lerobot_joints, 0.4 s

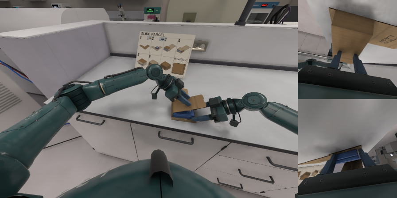R joints 45 69 -54 109 115 -52 -54, 442 -193 919, 19 77 -61, -97 26 3, 68. L joints 75 14 -75 85 101 -54 -34, 463 -145 984, -7 -78 -62, 100 -9 0, 36. Torso joints 368. Base. Camera 112 7 1302, 73 6 -68, 8 -100 0
{"right_j1.pos": 45.1, "right_j2.pos": 68.7, "right_j3.pos": -54.2, "right_j4.pos": 108.9, "right_j5.pos": 114.7, "right_j6.pos": -52.0, "right_j7.pos": -54.0, "right_grip.pos": 62, "left_j1.pos": 75.1, "left_j2.pos": 14.0, "left_j3.pos": -75.4, "left_j4.pos": 84.7, "left_j5.pos": 101.0, "left_j6.pos": -53.8, "left_j7.pos": -34.3, "left_grip.pos": 33, "t1.pos": 367.7, "forward.pos": 0.0, "left.pos": 0.0, "turn_left.pos": 0.0}

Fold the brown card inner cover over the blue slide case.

{"right_j1.pos": 45.2, "right_j2.pos": 68.5, "right_j3.pos": -54.3, "right_j4.pos": 108.8, "right_j5.pos": 114.7, "right_j6.pos": -52.5, "right_j7.pos": -53.8, "right_grip.pos": 62, "left_j1.pos": 74.7, "left_j2.pos": 13.6, "left_j3.pos": -75.7, "left_j4.pos": 84.3, "left_j5.pos": 100.6, "left_j6.pos": -53.4, "left_j7.pos": -34.5, "left_grip.pos": 33, "t1.pos": 367.5, "forward.pos": 0.0, "left.pos": 0.0, "turn_left.pos": 0.0}
